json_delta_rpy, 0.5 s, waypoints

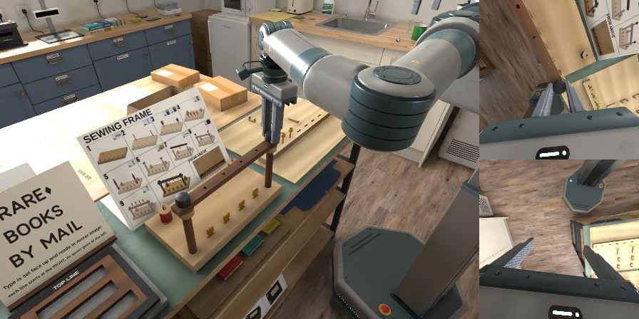R 437 -278 430, 0 0 -100, 0 100 0, 128. L 278 587 230, 0 0 -100, 100 -2 0, 32. Base. Camera -259 1015 679, 67 -41 -62, -53 -85 -2

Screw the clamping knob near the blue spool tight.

{"right": {"position": {"x": 0.1, "y": 0.3, "z": 0.2}}, "left": {"position": {"x": 0.4, "y": -0.1, "z": -0.2}, "rotation": {"roll": 0.0, "pitch": -0.1, "yaw": -66.9}, "grip": 0.00}, "base": {"forward": 0.2, "left": 0.0, "turn_left": 0.0}}
